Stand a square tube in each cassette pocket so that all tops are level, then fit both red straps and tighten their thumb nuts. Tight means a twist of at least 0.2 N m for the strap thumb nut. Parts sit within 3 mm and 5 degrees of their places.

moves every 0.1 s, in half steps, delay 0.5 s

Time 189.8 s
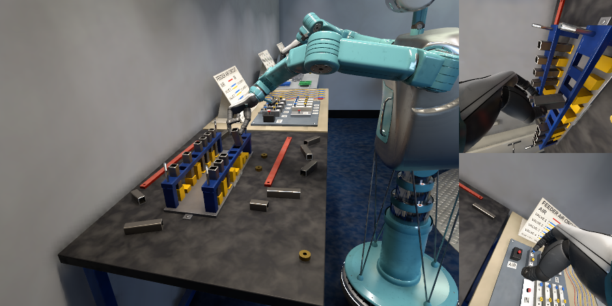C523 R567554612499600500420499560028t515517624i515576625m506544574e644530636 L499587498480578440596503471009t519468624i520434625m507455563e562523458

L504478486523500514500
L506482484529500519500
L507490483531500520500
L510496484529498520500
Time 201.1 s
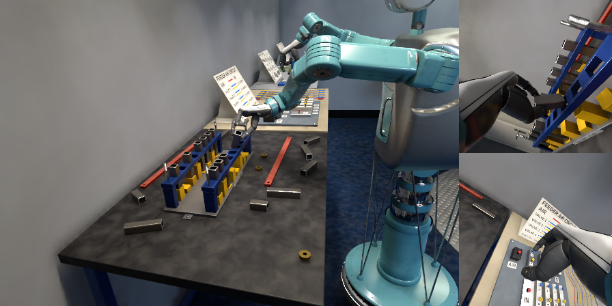C523 R567554612499600500420499560028t515517624i515576625m506544574e644530636 L501590495450573453586550486009t519468624i520434625m507455563e561526454

L489502520465500481500e503512545
L489506520467500481500e500528535
L491506517469500480500e499538530
L492508515477500486500e501530523
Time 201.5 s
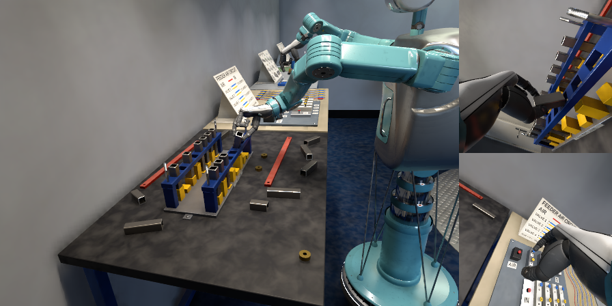C523 R567554612499600500420499560028t515517624i515576625m506544574e644530636 L502590493451573452586549486009t520468624i520434625m507455563e561525454

L495506510485502492500
L497508505
L499508502
hold
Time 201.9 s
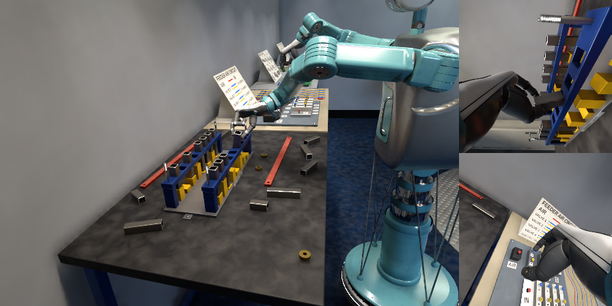C523 R567553612499600500420499560028t515517624i515576625m506544574e644529636 L501589497461564434592530476009t521468624i520434625m507455563e562528462

hold
hold
L498512501502500499500
L497526503505502496500t501479492i499524490
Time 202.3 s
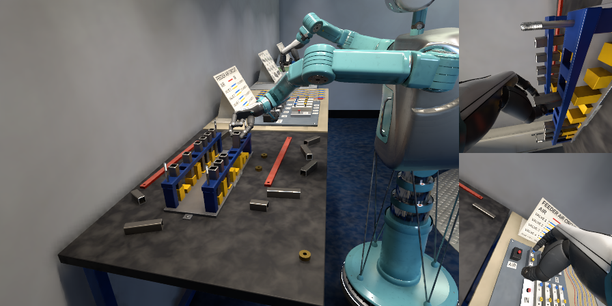C523 R567554612499600500420499560028t515517624i515576625m506544574e644530636 L500591499465559427594520472009t520468624i520434625m507455563e562532466

L499528502508502498500t501493498i499508498
L498520501508500500500t501500500i501500500
L499512498t502500500i502498501
Lt501501499i501498500
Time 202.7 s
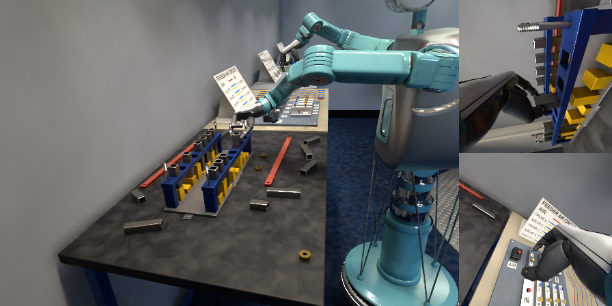C523 R567554612499600500420499560028t515517624i515576625m506544574e644530636 L500591499465559427594520472009t520468624i520434625m507455563e562532467

Lt501502500i501498500
Lt500507500i501494500m500501502
Lt498512500i499489500m500501505
Lt497510500i497492500m500500506
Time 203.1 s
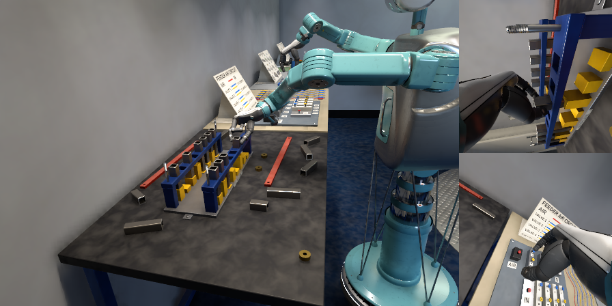C523 R567554612499600500420499560028t515517624i515576625m506544574e644530636 L499596499465562430594520472011t519470624i519433625m507455563e562535466

Lt497506501i496497500m500500506
L501496502502500499500i497501500m500500505
L502478501506502498500t498501500i498502500m500501505
L505458503511506497500i499502500
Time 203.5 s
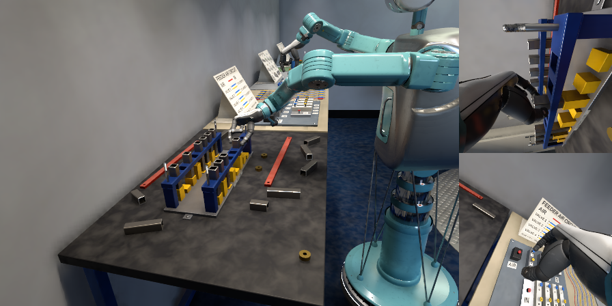C523 R567554612499600500420499560028t515517624i515576625m506544574e644530636 L499597499466563430594520472016t520473624i520429625m507455563e562535466

L519452509522510496500
L537460518529514493500
L549482525533514490500
L552502528531514486500
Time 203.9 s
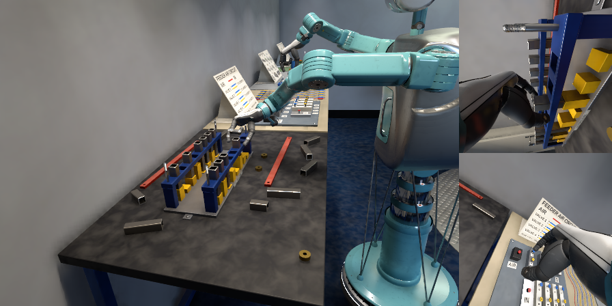C523 R567554612499600500420499560028t515517624i515576625m506544574e644530636 L499597499466563430594520472029t517482624i517422625m507456570e562535466

L553516530531516486500
L553518530531516484500
L554518527531516484500
L552518528530516483500
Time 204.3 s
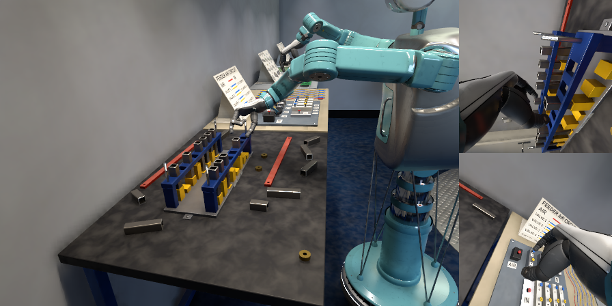C523 R567554612499600500420499560028t515517624i515576625m506544574e644530636 L503589502463573442592522469028t515483624i515424625m507456574e561527457

L552518528530518481500
L551518531530518481500
L550518529527518479500
L550520529525518480500
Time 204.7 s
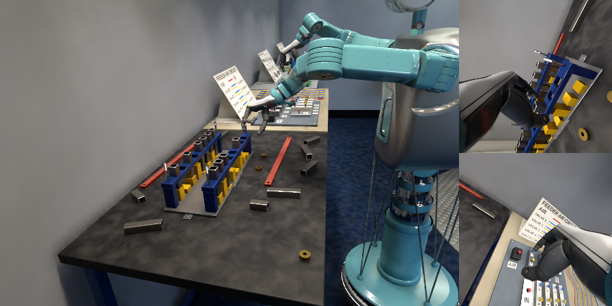C523 R567554612499600500420499560028t515517624i515576625m506544574e644530636 L515591509466587465591521463028t515483624i515424625m507456574e561527448

L549520529525518478500
L549520529526520475500
L548520527524520476500
L548520527524520476500
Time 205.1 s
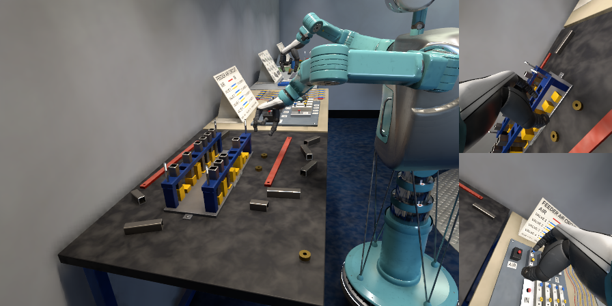C523 R567554612499600500420499560028t515517624i515576625m506544574e644530636 L526595516475596489588518456028t515483624i515424625m507456574e561530440

L547518530522520477500
L547520530522520475500
L547520530521520473500
L547520530521520473500
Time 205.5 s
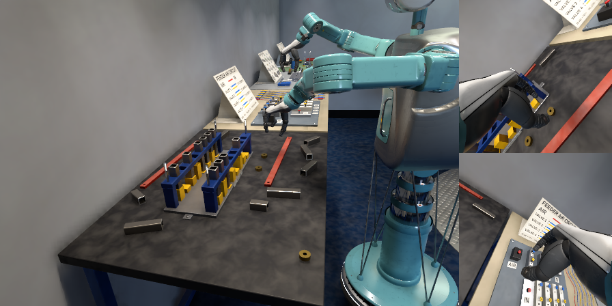C523 R567554612499600500420499560028t515517624i515576625m506544574e644530636 L537599523490599509584513447028t515483624i515424625m507456574e562535435

L545520530519520473500
L547524530517520474500
L547524530517522474500
L544526528515522473500
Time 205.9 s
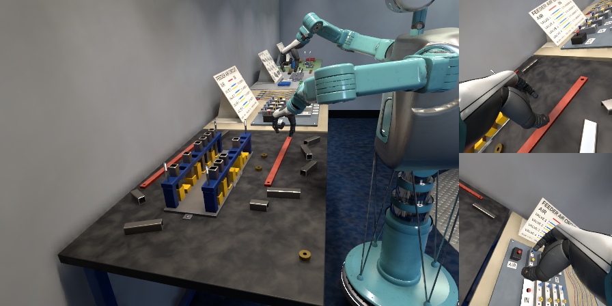C523 R567554612499600500420499560028t515517624i515576625m506544574e644530636 L548603530509596525578508437028t515483624i515424625m507456574e562540431

L532526524514518477500
L520524519511512482500e498522521
L511518509507508489500e502534506
L507510502503504495500e502522499
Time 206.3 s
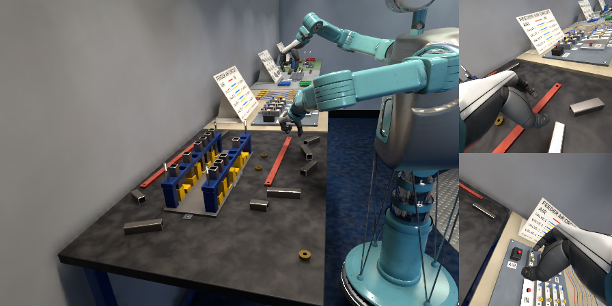C523 R567554612499600500420499560028t515517624i515576625m506544574e644530636 L558607536532588534569503428028t515483624i515424625m507456574e562544432

L502504499e501508498
hold
hold
hold
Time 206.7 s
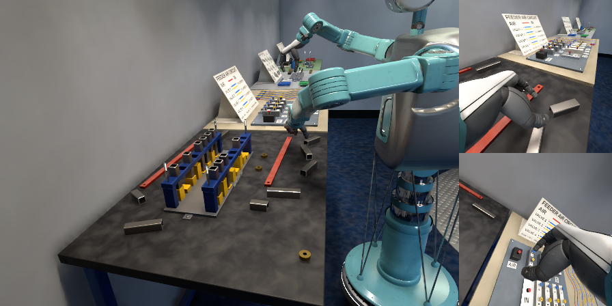C523 R567554612499600500420499560028t515517624i515576625m506544574e644530636 L566612542550578537559500419028t515483624i515424625m507456574e561545439

L511504507t500499500i500502500
L524512516t500494499i500507499m500500499e496498522
L532526522500502500500t500499500i500502500m499500500e497514526
L534536523t500493499i500507499m500500499e501530525
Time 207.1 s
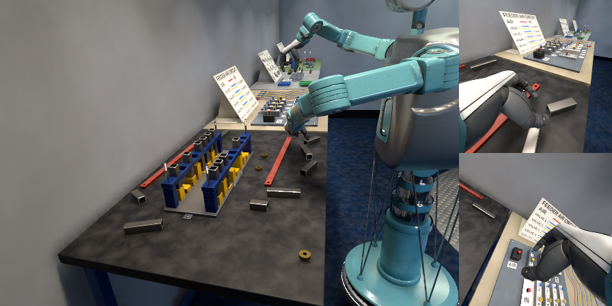C523 R567554612499600500420499560028t515517624i515576625m506544574e644529636 L567614542552577537558500418028t515483624i515424625m507456574e561548438

L526536517t500500501i500500501m500500501e504536520
L519530513t500498500i500503500e505536511
L508520506t500490499i501510498m500500498e504524501
Lt500499500i500499500m499500500e502510501
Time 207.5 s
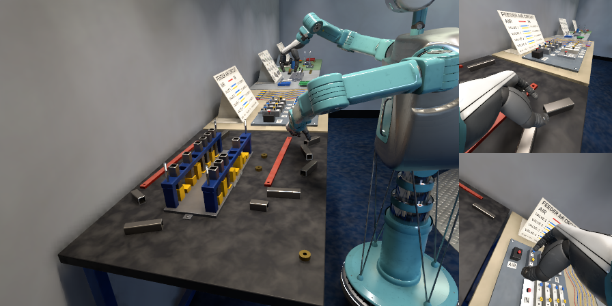C523 R567554612499600500420499560028t515517624i515576625m506544574e644530636 L570615544552577537558500418023t515480624i515428625m507456574e561547441

Lm500500501
Lt500498500i500501500m500500501
Lt501484497i502517496m500500498
Lt503472491i504528490m500500497
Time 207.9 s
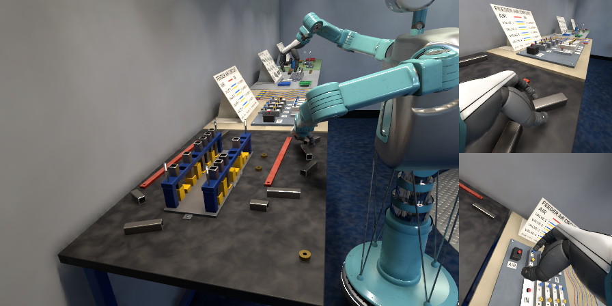C523 R567554612499600500420499560028t515517624i515576625m506544574e644530636 L575622548553576537557500418020t515478624i515430625m506457574e562554445

Lt500499500i499500500m500500501
Lt501488497i501510497m500499500
Lt502477492i502522492m500500497
Lt503471489i504528488m500500497
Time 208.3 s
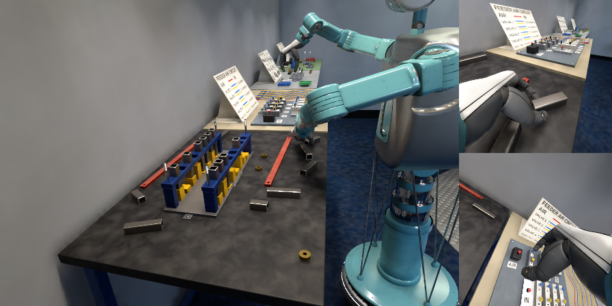C523 R567554612499600500420499560028t515517624i515576625m506544574e644529636 L575623548553577537557500418014t515474624i516433625m506457574e562555445

Lm500500497
Lt504471488i505528488m500500497
Lm500500497
Lm500500497
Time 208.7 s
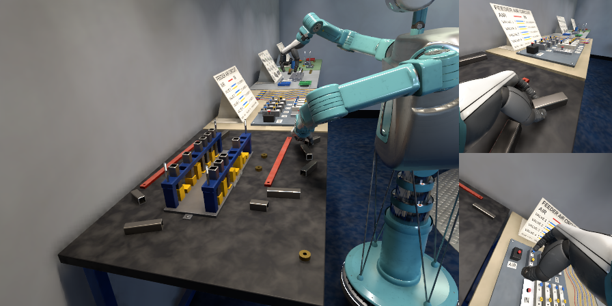C523 R567554612499600500420499560028t515517624i515576625m506544574e644529636 L575623548553577537557500418010t515471624i516435625m506456572e562555445

hold
Lm500500497
hold
hold
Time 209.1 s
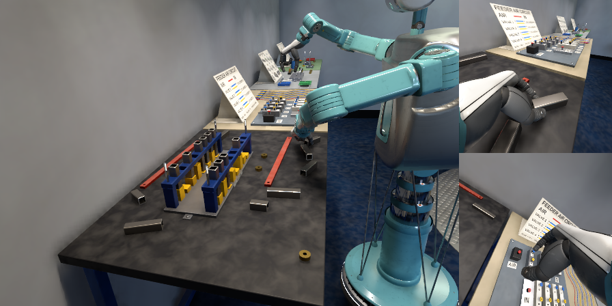C523 R567554612499600500420499560028t515517624i515576625m506544574e644529636 L575623548553577537557500418009t515470623i515436624m506456568e562555445

L502490501493502506500m500499498
L503478503489502514500
L506470505484500524500
L507472504480500529500
L508472506478500532500
R501502498 L509472508479500534500
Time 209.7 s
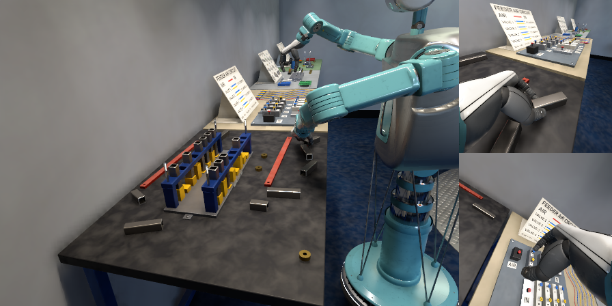C523 R567554612499600500420499560028t515517624i515576625m506544574e644529636 L575622548553577537557500418009t515470623i515436624m506456564e562555445

R500512479497496503500 L511474507477500534500
R502526458492490507500 L511478509477500534500
R502544439484484509500 L511480509476500532500
R503558426480480510500 L513482509476500532500
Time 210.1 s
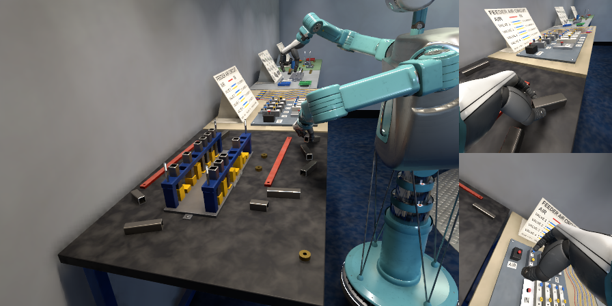C523 R567554612499600500420499560028t515517624i515576625m506544574e644529636 L576618548541587527557500418009t515470623i515436625m506455562e562555445

R503566422480478510500 L513484509476500532500
R502568422479476513500 L510482505478500532500
R502568422478478511500 L485472484485492526500
R502570424478478509500 L456462457494486521500
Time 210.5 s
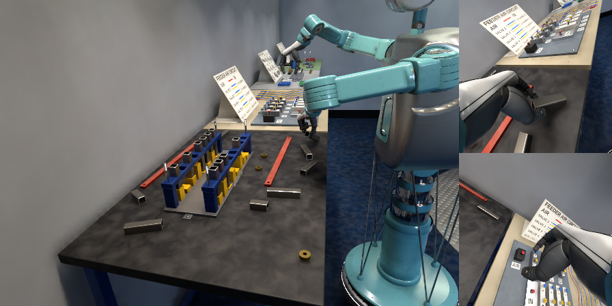C523 R567556607497600498418499557028t515517624i515576625m506544574e645531636 L577613549518598512557500418009t515470623i515436625m506455562e561549454

R501570420478478509500 L432462435499480517500
R500570423475478508500 L424466427500478515500
R500570425475478508500 L421472426500476513500t502472489
R500572425477476507500 L419474426500476513500
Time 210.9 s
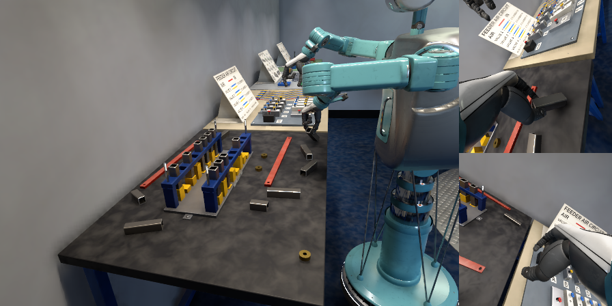C523 R567569591491598483410499544028t515517624i515576625m506544574e646538637 L578610550495600496557500418009t515470623i515436625m506455562e562541468

R502572422476476505500e483542486 L419474424498476515500
R500572425476478503500 L419474424498478515500
R498572425476478503500 L419474426496478514500
R499572429476480503500 L419474426496478514500
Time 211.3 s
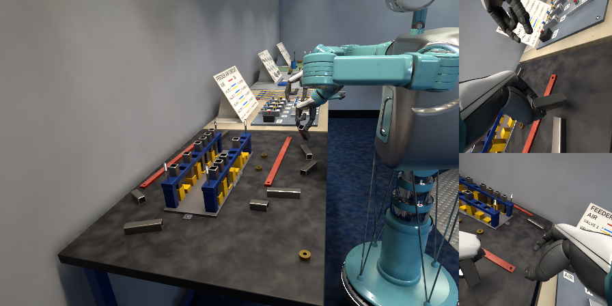C523 R567583574489593466404500529028t515517624i515576625m506544574e646546637 L565602538482598492567506426009t515470623i515436625m506455562e561535459

R499566442480482502500 L419474426496478514500
R499554456485486500500 L419476424496478514500
R499534475492492500500 L419474426494478514500
R499516490 L419474426494478514500
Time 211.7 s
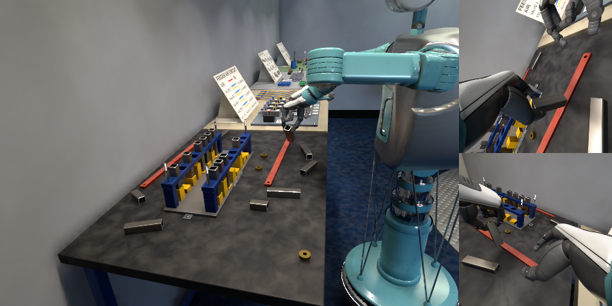C523 R567598558494586449401500513028t515517624i515576625m506544574e643556635 L548597522474596488577513438009t515470623i515436625m506455562e561531445

L420474428493478512500
L417474427493478512500
L417474427493478512500
L420478428491480513500
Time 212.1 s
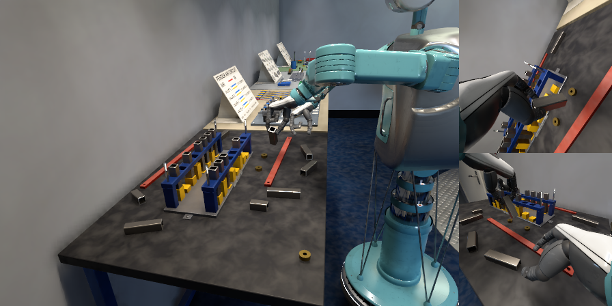C523 R567611545501578437400500499028t515517624i515576625m506544574e639566630 L531592506468593481585519451009t515470623i515436625m506455562e563528433

L425482433491482511500
L434486441493484511500
L452494458496488507500
L469502474497492505500
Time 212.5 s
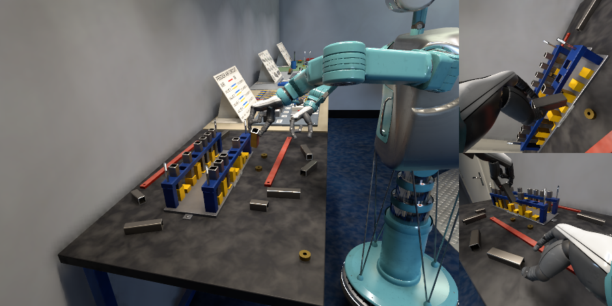C523 R567613543501577436400500498028t515517624i515576625m506544574e639567629 L516587492464589472589524462009t515470623i515436625m506455562e565527426

L486504488
L494504495
hold
hold
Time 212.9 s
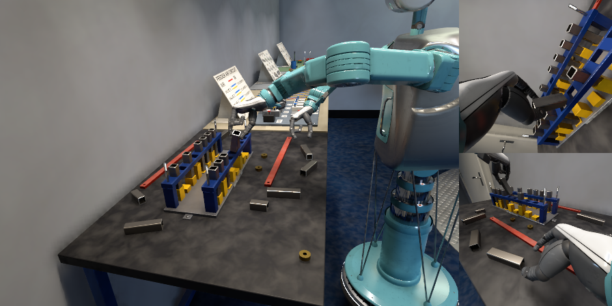C523 R567613543501577436400500498028t515517624i515576625m506544574e639567629 L498582476461584461592530474009t515470623i515436624m506455562e566527423

hold
hold
hold
hold
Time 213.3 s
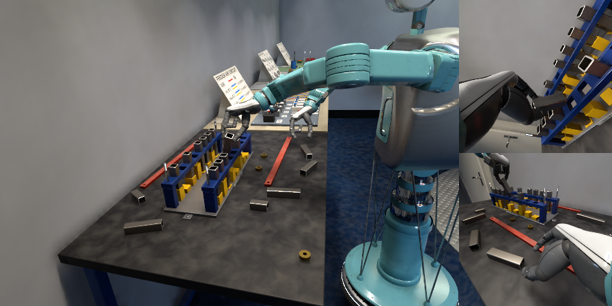C523 R567613543501577436400500498028t515517624i515576625m506544574e639567629 L494583472461582459592532477009t514470623i515436624m506455562e566528423

hold
L504506499
L506514500501502502500
L504516501
L502512499501502502500
L501508498
L504504493
L505500490e505492490
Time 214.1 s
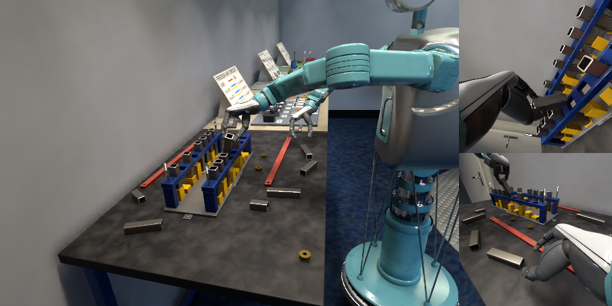C523 R567613543501577436400500498028t515517624i515576625m506544574e639567629 L494583472461582459592532477009t514470623i515436624m506455562e566529423

L507498489499500498500
L502498501487500491500
L495498512474500485500
L492500523468500483500
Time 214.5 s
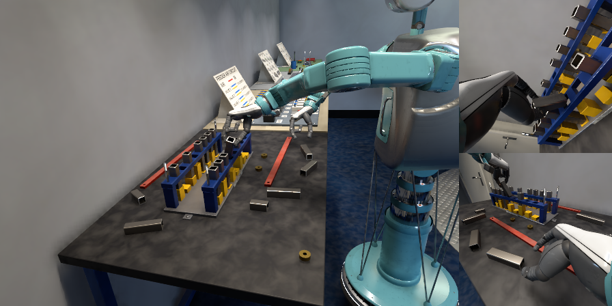C523 R567613543501577436400500498028t515517624i515576625m506544574e639567629 L494586472459582460591533476009t514470623i515436624m506455562e566530422

R500500500 L491502526465500481500
L489506524465500479500
L488508522467500481500
L491508517477500486500
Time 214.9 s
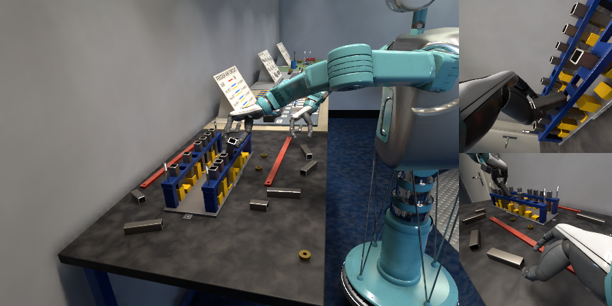C523 R567613543501577436400500498028t515517624i515576625m506544574e639567629 L495586470461582457592530475009t515470624i515436624m506455562e566529422

L495506512487500491500
L497506505
L499506502498500499500
hold
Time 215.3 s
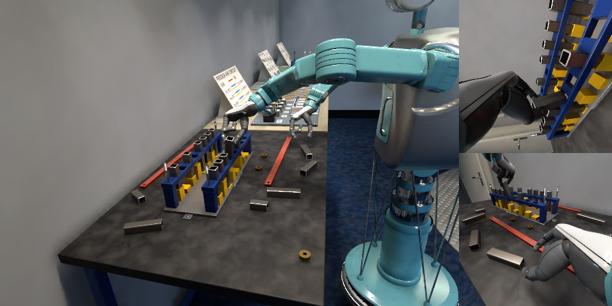C523 R567613543501577436400500498028t515517624i515576625m506544574e639567629 L494586474470575441594514470009t516470624i515436624m506455562e563527436

hold
R500500500
L500500500
hold
